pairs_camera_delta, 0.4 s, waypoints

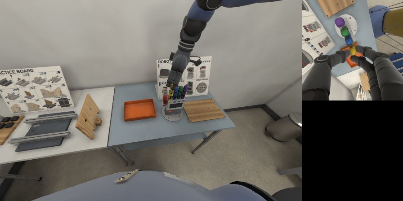R 109 -85 535, -16 70 70, -32 63 -71, 5, tips 0 -17 176, 15 17 178, -15 4 175. Base. Camera 614, 0 -66 -75

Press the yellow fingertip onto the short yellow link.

position x=+0 y=+3 z=+4 rotation rx=+0.0 ry=-0.1 rz=+0.2 grip=-5 thumb thumb_x=+0 thumb_y=+7 thumb_z=-2 index index_x=+0 index_y=-11 index_z=-4 middle middle_x=+0 middle_y=+0 middle_z=+0 | base forward=+0 left=+0 turn_left=+0.0
